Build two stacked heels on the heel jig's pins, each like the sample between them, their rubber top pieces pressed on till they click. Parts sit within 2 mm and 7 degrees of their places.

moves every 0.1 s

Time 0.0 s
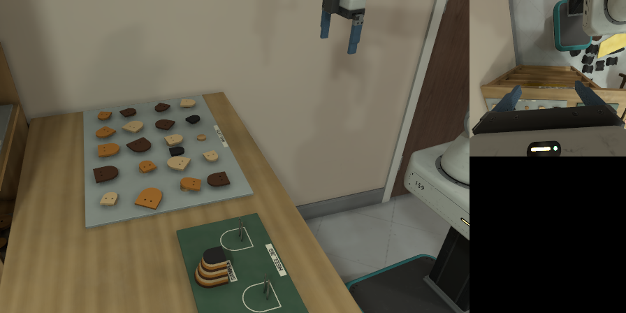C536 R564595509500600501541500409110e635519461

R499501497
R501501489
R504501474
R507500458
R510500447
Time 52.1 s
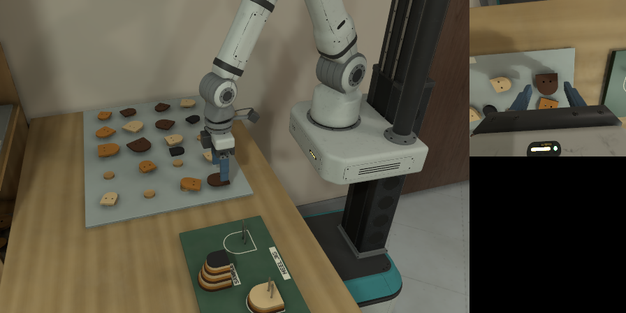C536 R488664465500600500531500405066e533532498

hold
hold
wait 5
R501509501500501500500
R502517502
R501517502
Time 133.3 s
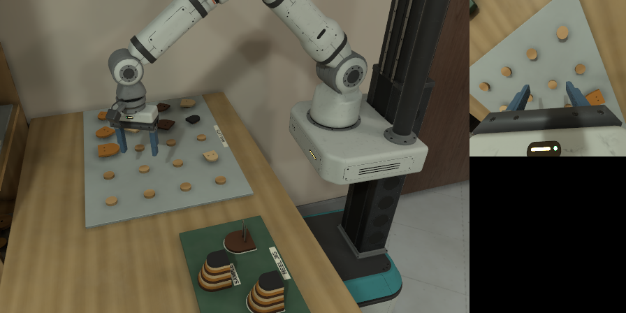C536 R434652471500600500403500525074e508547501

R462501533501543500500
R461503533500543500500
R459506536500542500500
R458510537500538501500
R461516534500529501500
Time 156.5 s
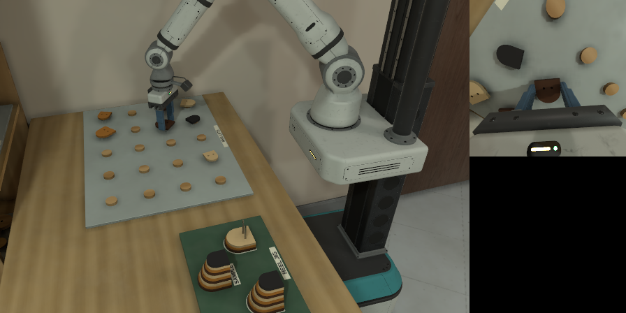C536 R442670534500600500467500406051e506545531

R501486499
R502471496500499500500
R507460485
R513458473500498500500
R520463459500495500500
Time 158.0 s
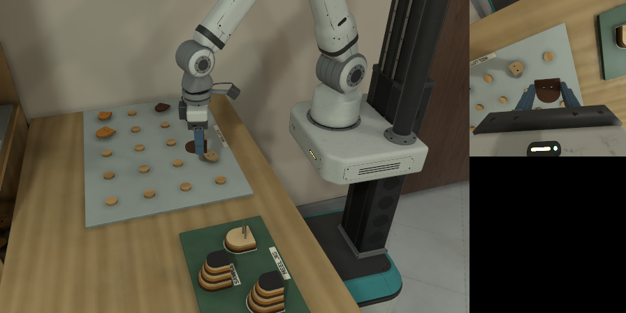C536 R477646464500600501507501400051e536529505

R529501440499490500500
R529501440499490500500
R529501440499489499500
R529500439500490499500
R529501440500492499500
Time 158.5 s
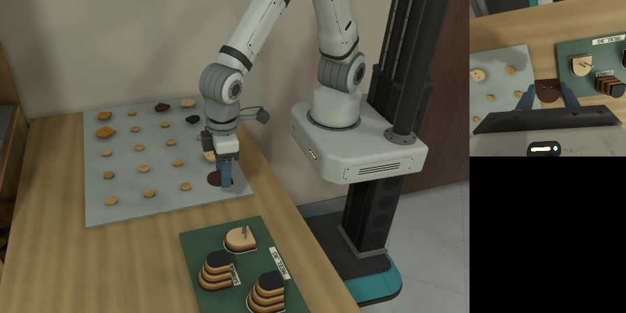C536 R493646432500600501525501403051e540532491

R527501444499494500500
R524501452499496500500
R518501463
R513501474
R507500486
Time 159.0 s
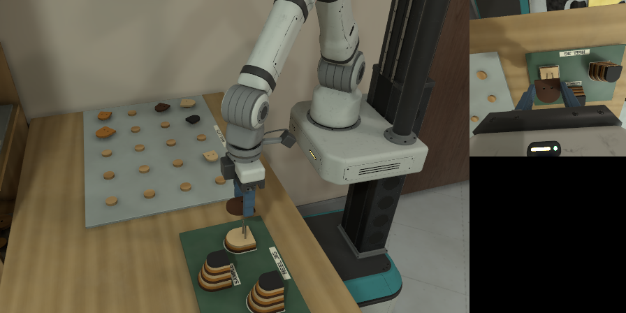C536 R503646412500600500530500405051e543537479

hold
hold
hold
hold
R500510500
R499520500
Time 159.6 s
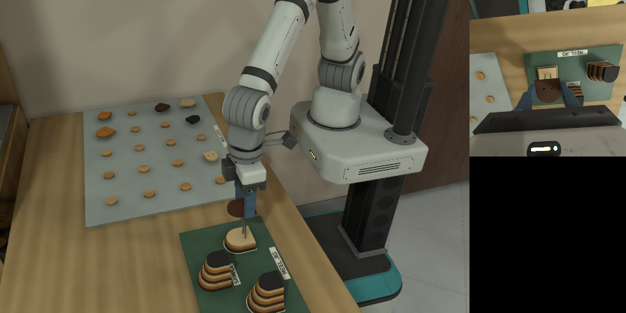C536 R503647412500600500530500405051e543538477

R499524500
R500521500
R501515501
R500510500
R500511500
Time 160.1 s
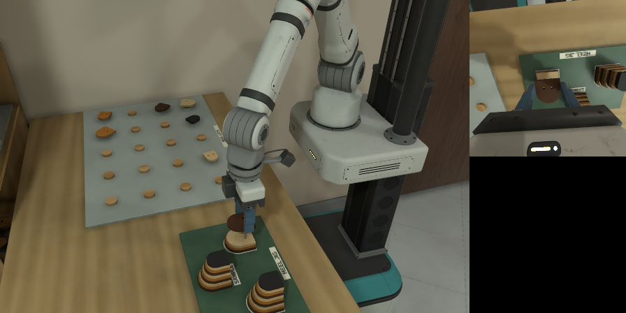C536 R503657412500600500530500405051e540541474

R500514500
R500517501
R501518501
R500517501
R500512501
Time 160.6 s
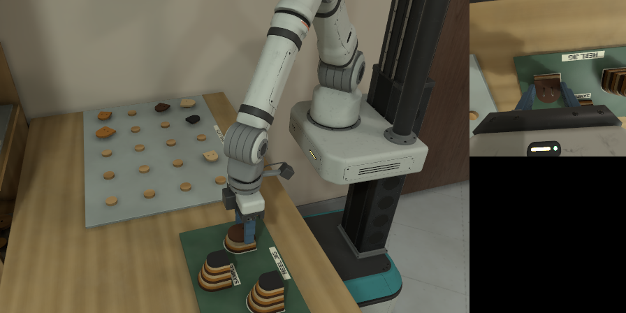C536 R503665412500600500530500405051e538545470

hold
R500502501
hold
hold
R500501500500500500514
R500501500500500500512
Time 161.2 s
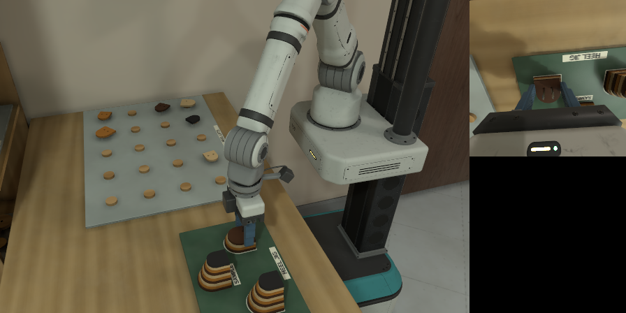C536 R503667412500600500530500405052e538545470

hold
hold
hold
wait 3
R500481500
R497464503
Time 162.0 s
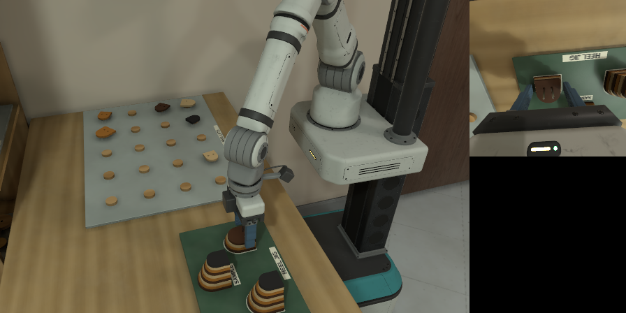C536 R503665412500600500530500405063e538544471

R484461518
R469471533501499500500
R458484544501498500500
R454493548500496500500
R453499549500493500500
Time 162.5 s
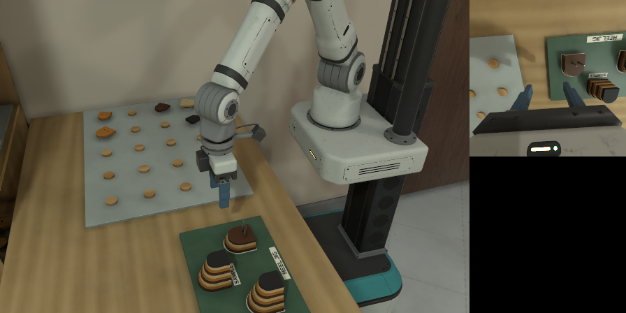C536 R487651429500600500533500406063e535537484

R453500550500491500500
R453500550501490500500
R453500550501490501500
R453501549501489501500
R454501550500489500500
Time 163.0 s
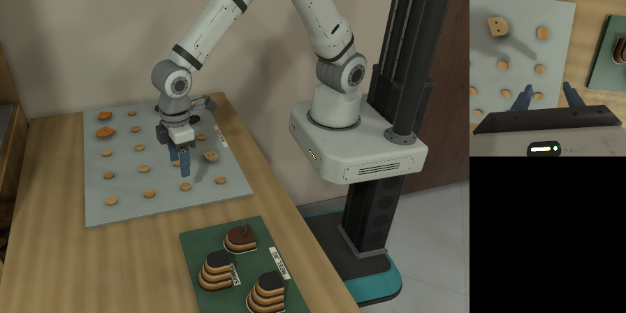C536 R462651455500600500550500413063e524538496

R453500550500489500500
R453500550501489501500
R453500549501489501500
R454500549500489501500
R454501550500490501500
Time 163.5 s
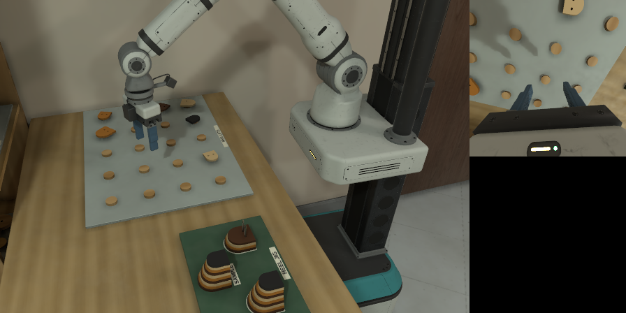C536 R437651482500600499566499425063e510543507

R454501550501490501500
R453501549501489500500
R453502549500489500500
R454506549500491501500
R455510548500492501500
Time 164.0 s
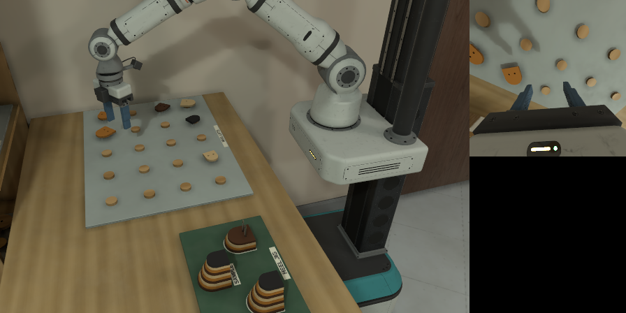C536 R412652508501600499579499439063e495556519

R460516542501494501500
R467522535501497501500
R479524522
R489522511
R496514503
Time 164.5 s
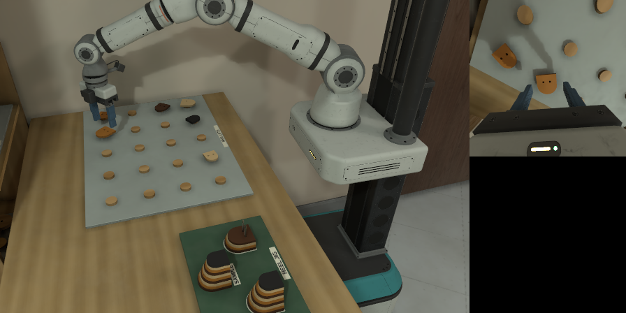C536 R397663524500600500583500444063e484573526

hold
R501500500500500500500
hold
hold
R500506500
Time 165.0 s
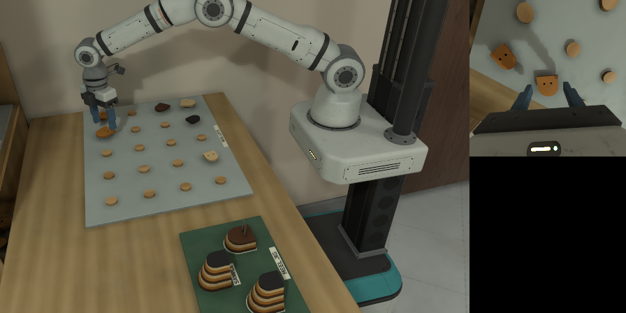C536 R396665524500600500583500444063e483574526

R500512500
R500514500
R501511500
R501505500
hold
